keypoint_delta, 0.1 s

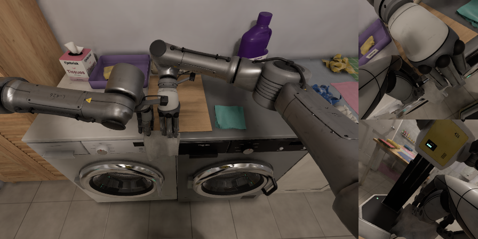R -21 477 358, 0 95 -32, 1 -32 -95, 0, tips 18 46 133, 25 62 135, 6 63 135, -11 57 131. L -107 476 358, 0 95 -33, 1 -33 -95, 0, tips 18 -47 132, 25 -62 135, 6 -62 134, -11 -57 131. Base. Head 0 49. Camera 558, 0 76 66, 100 0 0

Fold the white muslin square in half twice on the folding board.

R500514516500500498500500499t501514494i498489496m500495498r500500500 L500512517500500498500500498t501487495i498510496m500504499r500500500 B500500500
